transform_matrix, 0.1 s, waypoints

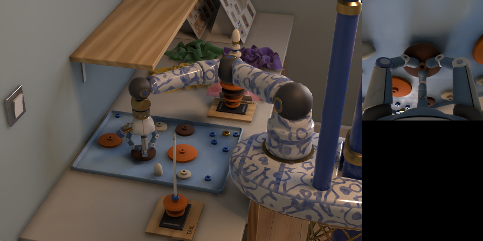R 553 -14 21, 0 0 -100, 50 -87 0, 16, tips 0 -17 132, 14 8 131, -14 8 131. Base. Camera -99 1492 1184, 27 -80 -54, -95 -32 -1
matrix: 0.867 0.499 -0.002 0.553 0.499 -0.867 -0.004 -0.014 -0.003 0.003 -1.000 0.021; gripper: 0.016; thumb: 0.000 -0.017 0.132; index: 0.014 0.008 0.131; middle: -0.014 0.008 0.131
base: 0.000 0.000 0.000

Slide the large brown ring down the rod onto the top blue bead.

matrix: 0.867 0.499 0.013 0.545 0.499 -0.867 -0.003 0.028 0.010 0.009 -1.000 0.021; gripper: 0.002; thumb: 0.000 -0.012 0.129; index: 0.008 0.004 0.128; middle: -0.008 0.004 0.128
